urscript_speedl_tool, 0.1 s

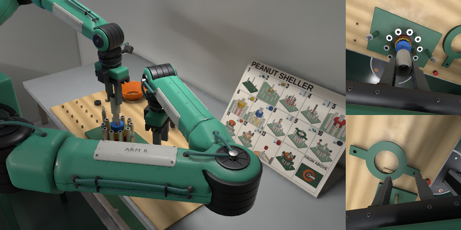R -28 583 753, 0 100 0, -35 0 -94, 45. L -185 530 912, 0 100 0, 75 0 -66, 30. Camera 723, 1 54 84, 100 -1 0

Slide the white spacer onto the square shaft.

speedl(in_tool([0.000, 0.000, 0.000, 0.00, 0.00, 0.00]), a=5) # right
rq_move(152) # right
speedl(in_tool([-0.001, -0.003, 0.021, 0.00, 0.00, 0.00]), a=5) # left
rq_move(196) # left
